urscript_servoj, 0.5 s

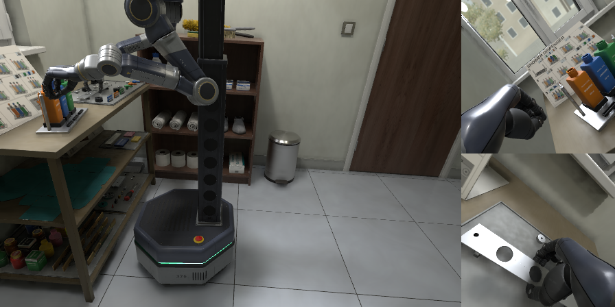R joints 74 65 -108 85 41 -38 39, 524 -368 785, 2 0 -100, 99 -10 2, 39, tips 15 20 124, 24 74 125, 6 74 125, -10 40 61, -21 40 55. L joints -2 -31 34 134 56 -50 -40, 371 258 933, 49 -8 -87, -85 14 -50, 0, tips 14 -47 122, 22 -51 125, 3 -49 124, -12 -51 122, -28 -53 110. Torso joints 578. Base. Camera -144 1173 1199, -5 -89 -45, -100 3 5
servoj([1.2944, 1.1350, -1.8812, 1.4780, 0.7218, -0.6669, 0.6760]) # right
rq_move(151) # right
set_thumb([0.015, 0.020, 0.124]) # right
set_index([0.024, 0.074, 0.125]) # right
set_middle([0.006, 0.074, 0.125]) # right
set_ring([-0.010, 0.040, 0.061]) # right
set_little([-0.021, 0.040, 0.055]) # right
servoj([-0.0419, -0.5448, 0.5872, 2.3471, 0.9761, -0.8763, -0.7034]) # left
rq_move(255) # left
set_thumb([0.014, -0.047, 0.122]) # left
set_index([0.022, -0.051, 0.125]) # left
set_middle([0.003, -0.049, 0.124]) # left
set_ring([-0.012, -0.051, 0.122]) # left
set_little([-0.028, -0.053, 0.110]) # left
set_torso([0.578])
set_base([0.000, 0.000, 0.0000])

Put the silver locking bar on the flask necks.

servoj([1.3080, 1.2405, -1.8304, 1.5958, 0.8054, -0.7624, 0.6921]) # right
rq_move(190) # right
set_thumb([0.016, 0.034, 0.121]) # right
set_index([0.023, 0.069, 0.124]) # right
set_middle([0.006, 0.067, 0.123]) # right
set_ring([-0.010, 0.041, 0.058]) # right
set_little([-0.021, 0.041, 0.051]) # right
servoj([-0.0414, -0.5452, 0.5899, 2.3495, 0.9785, -0.8788, -0.7031]) # left
set_thumb([0.019, -0.072, 0.107]) # left
set_index([0.019, -0.033, 0.116]) # left
set_middle([0.004, -0.042, 0.120]) # left
set_little([-0.028, -0.054, 0.110]) # left
